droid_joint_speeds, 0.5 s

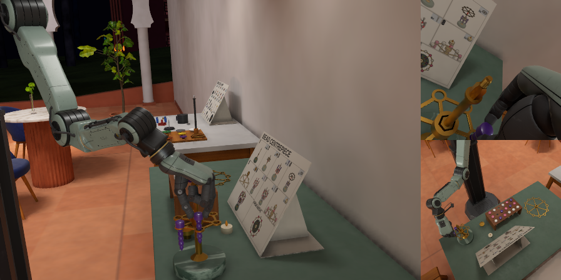R joints 56 29 75 25 -75 -41, 527 -490 187, 2 -1 -100, 97 -26 2, 8, tips 20 37 149, 21 74 150, 8 53 78, -14 51 69. Torso joints 730. Camera 400 -1418 594, 17 96 -23, 98 -19 -5

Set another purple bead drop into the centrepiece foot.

[0.00, 0.00, -0.15, 0.02, 0.13, -0.06, 1.00, 0.000, 0.000, 0.000, 0.000, 0.000, 0.000, 0.000, 0.000, 0.000, 0.000, 0.000, 0.000, 0.000]
